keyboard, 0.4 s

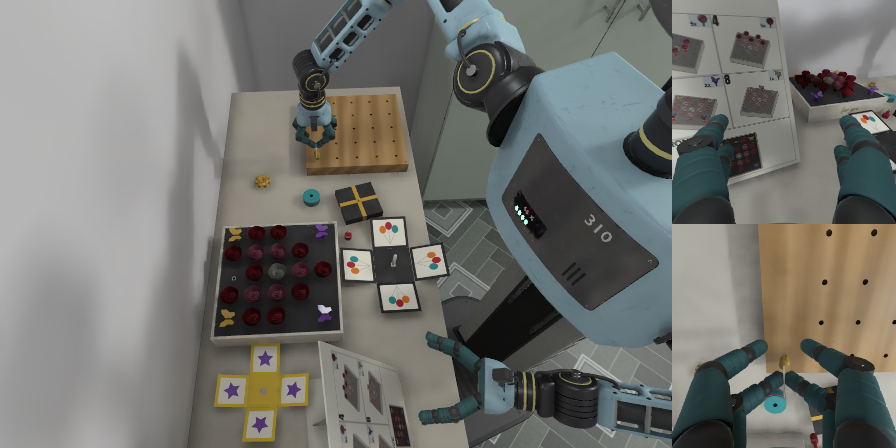R -56 793 752, 0 100 7, 100 -1 5, 33, tips 18 -24 131, 19 25 131, -19 7 126, -19 -7 126. L 162 756 154, -95 26 19, 20 0 98, 112, tips 19 66 131, 19 -66 131, -19 -66 131, -19 66 131. Base. Camera 1642, 0 85 53, 100 1 0

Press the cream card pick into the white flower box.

R> r21 w1
